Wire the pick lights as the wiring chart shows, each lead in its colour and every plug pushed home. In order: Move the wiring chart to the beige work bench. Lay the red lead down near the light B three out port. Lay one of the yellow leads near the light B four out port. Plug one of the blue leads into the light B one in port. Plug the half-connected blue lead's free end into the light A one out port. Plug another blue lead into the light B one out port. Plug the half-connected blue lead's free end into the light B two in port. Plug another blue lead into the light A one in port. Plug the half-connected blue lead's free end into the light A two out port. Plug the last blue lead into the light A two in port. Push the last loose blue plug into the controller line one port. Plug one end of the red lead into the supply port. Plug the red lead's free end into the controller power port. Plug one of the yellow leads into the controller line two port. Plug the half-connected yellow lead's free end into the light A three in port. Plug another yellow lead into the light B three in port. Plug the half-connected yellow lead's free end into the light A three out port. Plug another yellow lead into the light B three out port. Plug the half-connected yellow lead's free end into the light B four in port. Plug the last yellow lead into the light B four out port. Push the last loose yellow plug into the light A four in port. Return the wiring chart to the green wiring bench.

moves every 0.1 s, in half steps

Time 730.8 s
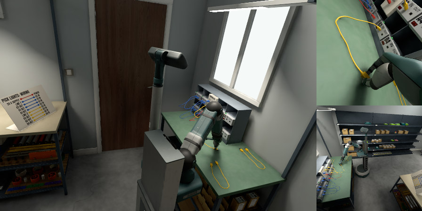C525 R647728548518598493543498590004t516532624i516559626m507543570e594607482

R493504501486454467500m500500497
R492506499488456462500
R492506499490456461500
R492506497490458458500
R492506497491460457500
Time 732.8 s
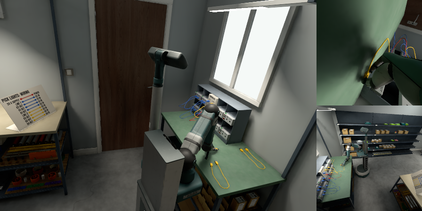C525 R646729548588543520470517594003t516533624i516558626m507544566e594614489

hold
Rm500500497
hold
R500500500
R500488500
R500474500
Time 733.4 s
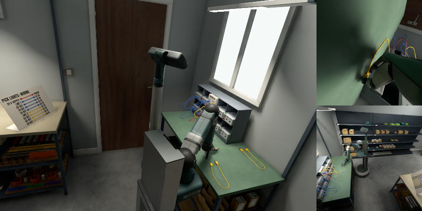C525 R646728548588544520470517594004t516533624i516558626m507544563e594613489

R501458501
R501450501
R504444502
R504446502
R503462500
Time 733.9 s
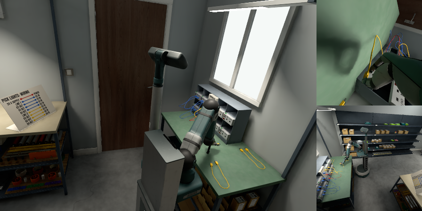C525 R646716549588544520470517594004t516533624i516558626m507544563e589603482

R501480499
hold
hold
hold
R498474528504498502500
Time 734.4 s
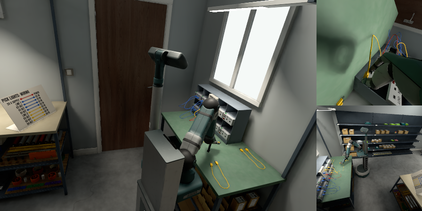C525 R647712549588544520470517594004t516533624i516558626m507544563e588601481

R496450556507496502500
R493436573508496503500
R491428580510494505500
R489422584511494504500
R487420588511494504500
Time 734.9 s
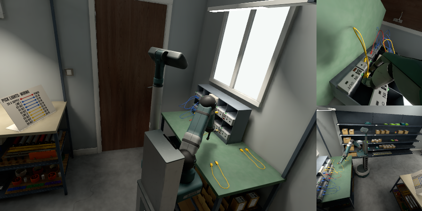C525 R645692570585545528466508594004t515533624i516558626m507544563e582597480

R487422588511494504500
R490426586511496504500
R496438581508496503500
R507454577507496502500
R514470570
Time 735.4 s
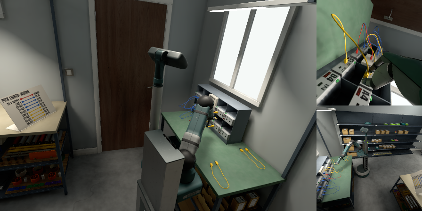C525 R645676593583545534462500593004t515533624i516558626m507544563e580599483

R518482559
R517490546
R515496538
R508498525
R505500512
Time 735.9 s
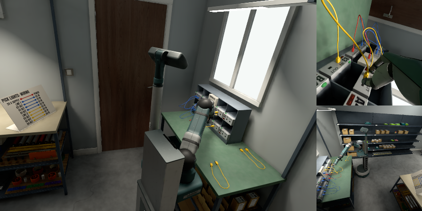C525 R649674603583545534462500592004t515533624i516558626m507544563e583606489

hold
hold
hold
hold
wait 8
R511498506501502501500
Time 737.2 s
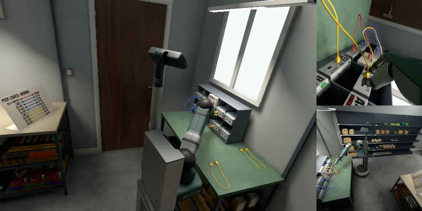C525 R650674603583544534462499592004t515533624i516558626m507544563e583607490

R523498514500504503500
R526502514
R522500513500502503500
R514500507
R508500503
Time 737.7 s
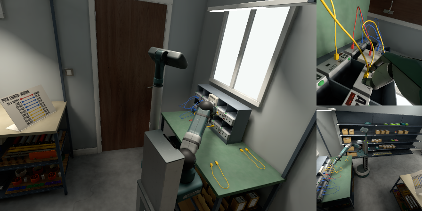C525 R655674606583546532464499593004t515533624i516558626m507544563e585611492

R504498502500500500500
hold
hold
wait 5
R503502500
R505504503
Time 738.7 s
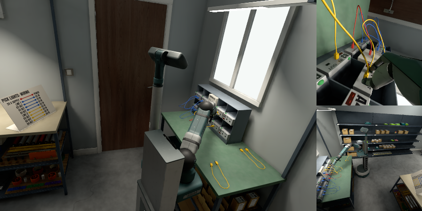C525 R656674607583546532464499593004t515533624i516558626m507544563e586611492

R507502505
R504500504
R503498503
R503500503
R504500499500500500500
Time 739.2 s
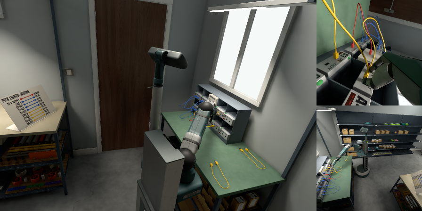C525 R657675608583546532465499594004t515533624i516558626m507544563e586613493

hold
R501498499
R501496501
R501498504
R502500506
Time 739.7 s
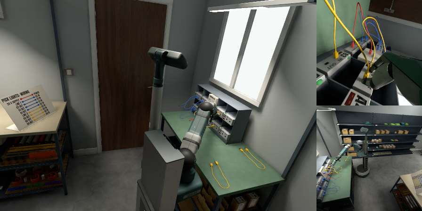C525 R657674608583546532465499594004t516533624i516558626m507544563e587613493

R503504503
R503506500
R503502497t503517494m500501499
R504500496
hold
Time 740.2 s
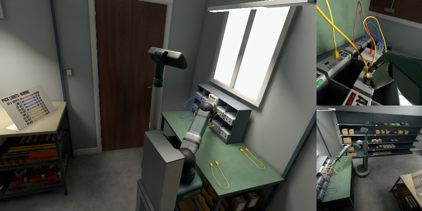C525 R658675608583546532465499594001t516535624i516556625m507545562e587614494

R504498499
R506498500
hold
R504500499501500501500
R504498499
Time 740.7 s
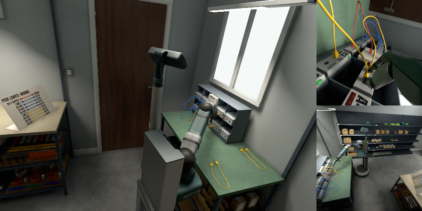C525 R658675608583546531465498594002t516534624i516556625m507545562e587614494

R504498499500500500500
R504500499
Rt503521493i504480492m500499501
R506500500t504532486i506469484
R507498502t505537481i508464479
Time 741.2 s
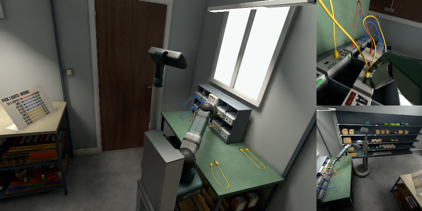C525 R658675608583546531465499594002t516534624i516557625m507545563e587614494

R508496503t504537481
R508494501i508464478
R509496498
R511500498500502500500
R511502498
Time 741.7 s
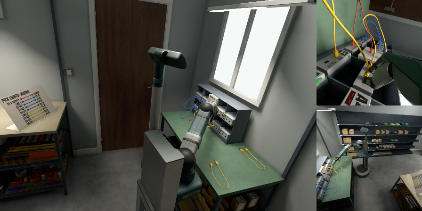C525 R659674609583547531466499594002t516534624i516557625m507545563e588615494

R513506499
R514506504
R515504508
R514502509
R514500509
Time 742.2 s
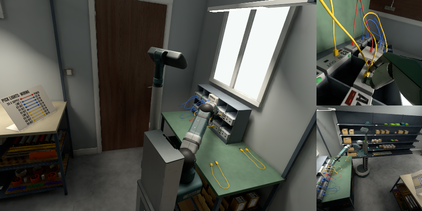C525 R661674609583547531466499594002t516533624i516557625m507545563e588616495

R514498507
R515498505
R518500505
R518502505
R518502505
hold
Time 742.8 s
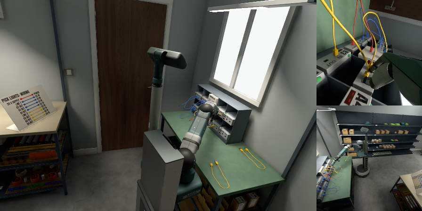C525 R661674609583547530466499594002t517533624i516557625m507545563e589617495

hold
R508502503
R500502500
R496502501
R494502500501498499500
R494500500
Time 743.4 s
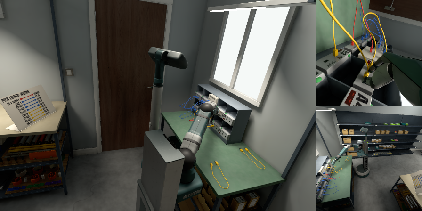C525 R660674609583546531466499594002t516534624i516557625m507545563e588615494

R494500500
R494500500
hold
hold
Rt505538480m500501499
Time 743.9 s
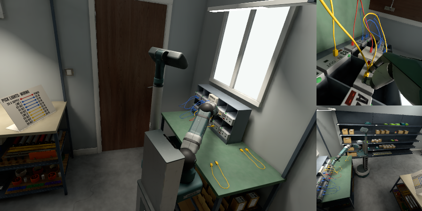C525 R660675609583546531466499594003t516533624i516557625m507545563e588615494

R497500500t504530487i506471485
R497500497t501511497i502490497m499500500
R496498496t500499500i500501500m500499501
R493496493t500497500i500503500
R488490492t500495499i499504499
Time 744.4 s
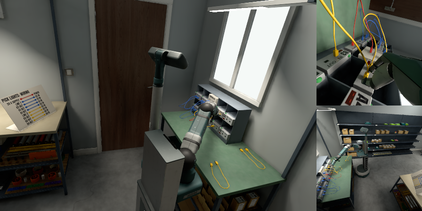C525 R660675609583546531465499594006t516532624i516561626m507544563e587614494

R477478489t500493500i499507499m500500502
R470470484498498501500t499496500i499507499m500499507
R464464484500496500500i500504500
R461464483500496500500m500500503
R471474488t500501500m499500502
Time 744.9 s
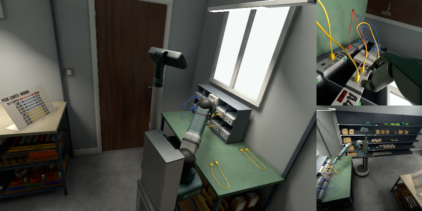C525 R651667605582546534463499593014t515526624i515568625m507543570e583605489

R482484492i500499500m499500502
hold
R497498500500500500500m500500502
Rm500500502
Rm500500502
R500498497t500495500i500505500m500500502
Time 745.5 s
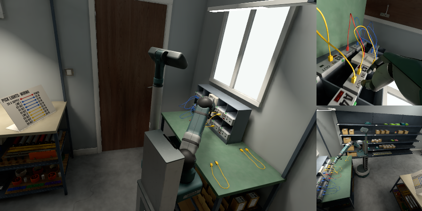C525 R649665604582546534462498593013t515527624i515567625m506543573e581603487

R491494481
R483486462m500501501
R474476446t500498500
R467472436
R466470431
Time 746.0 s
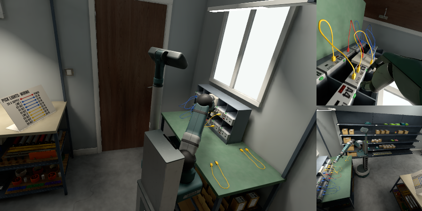C525 R644661595582546534462498593021t515522624i515572625m506544574e577594478

R466470428
R466470428
R466470428
R466468428
R467470433
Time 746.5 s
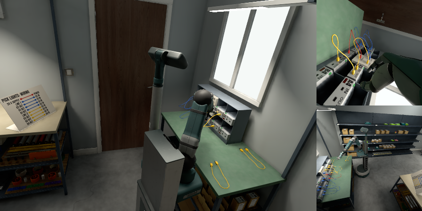C525 R633652574582546535462498592021t515522624i515572625m506544574e567583461

R475476445
R483482459
R490490477
R496496490
R499500496
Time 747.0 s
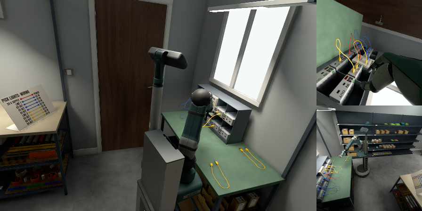C525 R628648564582546534462498592021t515522624i515572625m506544574e562579451

R501500499
hold
hold
R527516495502512517500
R557534489506526534500
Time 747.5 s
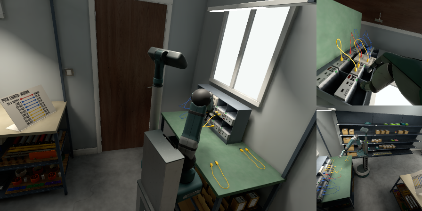C525 R632650563579553530468494595021t515522624i515572625m506544574e563579452

R577546488510534545500
R587552484513540548500
R592556480514544549500
R595558478515546551500
R598560478517548549500
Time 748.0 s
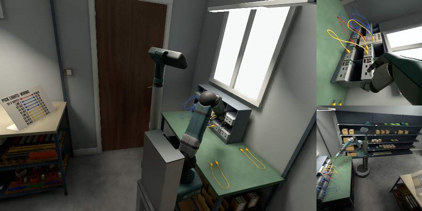C525 R655667558555583511515477596021t515522624i515572625m506544574e575585462

R598560478518550548500
R598560475518550545500
R599560474518552545500
R599560474520554544500
R599562474521554542500
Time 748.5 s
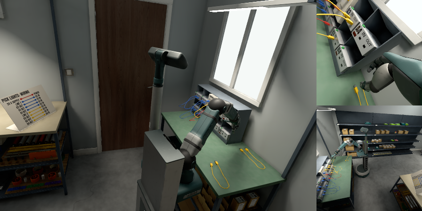C525 R680684552519598509567480571021t515522624i515572625m506544574e593597470

R599564474522554540500
R598566472520554535500
R589568474519548531500
R578568477515542526500
R561568484510530518500
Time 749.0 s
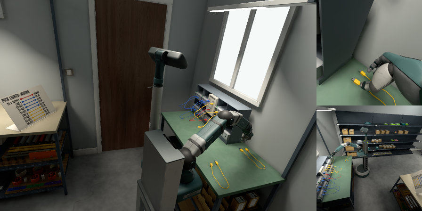C525 R702702546495597523595498532021t515522624i515572625m506544574e611616474

R543566491508518509500
R526558496
R514548501501502499500
R508532501
R504516499500500500500
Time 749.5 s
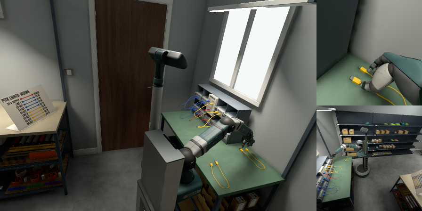C525 R707715546494597525596499527021t515522624i515572625m506544574e618629476

hold
R500500500
hold
hold
R500512506500498500500
R498528513
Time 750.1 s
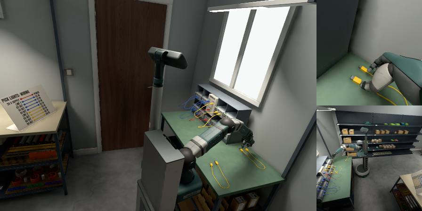C525 R707717547493597525596499527021t515522624i515572625m506544574e618630477

R496540517497496500500
R495542518497494500500
R495538515
R495528510500498500500
R498520507
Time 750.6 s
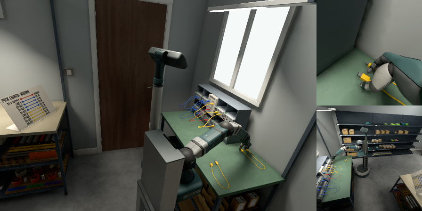C525 R706727551492597523595500531021t515522624i515572625m506544574e619638480

R498516504500498500500
hold
hold
Rt501505500i500496500
hold
Ri500496500
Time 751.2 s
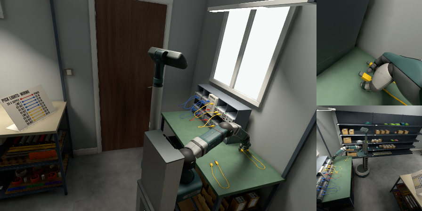C525 R706728551492597523595500531018t515523624i515570625m506544574e619639480

Rt500505500i499496500
Ri500496500
Rt500505500i500495500
Rt500506500i500495500
Rt500506500i500495500
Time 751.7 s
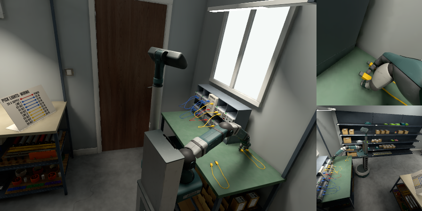C525 R706728551492597523595500531013t515526625i515564625m506544574e619639480

Rt500507499i500495500
Rt500508499i501495500
Ri501495500
Rt499502500i500498500
Rt500509497i501492497m500500499
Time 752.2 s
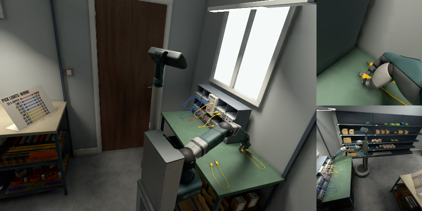C525 R706728551492597523595500531006t516530625i516559626m506544574e619639480

Rt501516495i502485494m500500497
Rt502523492i504481492
Rm500500497
Ri503481492m500500497
Rm500500497
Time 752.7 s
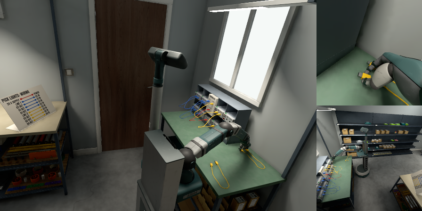C525 R706728551492597523595500531003t516532624i522557626m506544570e619639480

Ri498480491m500500497
hold
R501504499t503515495i496481491m500500498
Rt502505499i500494498m500500501
Rt500499500i504500500
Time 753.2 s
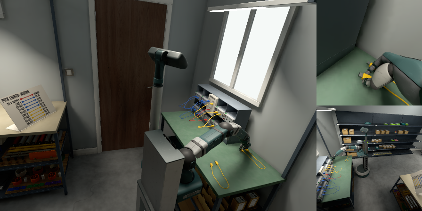C525 R706728551492597523595500531004t515532624i518558625m506544567e619639480

R499504499500500500500t500497500i506502500
Rt500495500i503504500
Rt500491500i499509499m500500503
Rt500490501i496510500m500500504
Rt500490501i494506500m500500504
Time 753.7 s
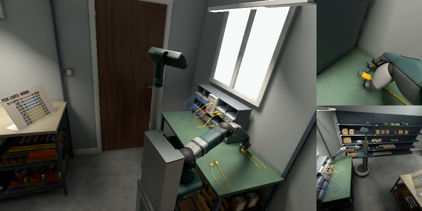C525 R706728551492597523595500531013t515528624i522567625m506544571e619639480

Rt500492501i494501500m500500503
Rt500493501
Rt499502501i497496500
Rt500504500i499496500
Rt499505500i499495500
